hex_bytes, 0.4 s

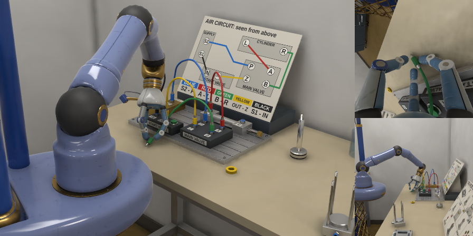R -89 702 1493, -5 85 -52, 53 46 71, 27, tips 0 -21 147, 18 10 146, -19 11 147. Base. Camera 731, 0 40 92, 100 0 0

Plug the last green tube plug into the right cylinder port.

80A80885F800800800CF6800800800800800800800800800800800800
